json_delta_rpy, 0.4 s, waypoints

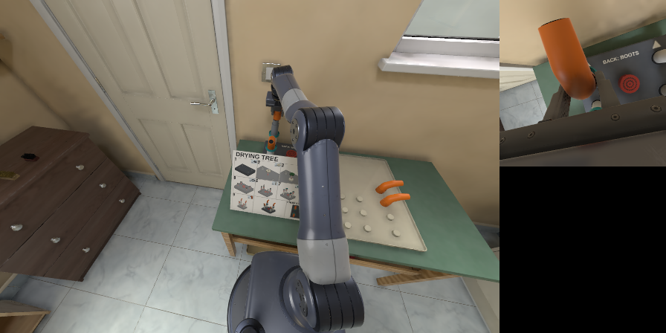R 753 153 303, 41 -2 -91, -5 -100 0, 37. Base. Head 10 51. Camera 17 167 769, 63 11 -77, 17 -99 0

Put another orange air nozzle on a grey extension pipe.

{"arm": {"position": {"x": 1.2, "y": 3.2, "z": -12.1}, "rotation": {"roll": 0.1, "pitch": -0.1, "yaw": 0.0}, "grip": 0.25}, "base": {"forward": 0.1, "left": -0.1, "turn_left": 0.0}}
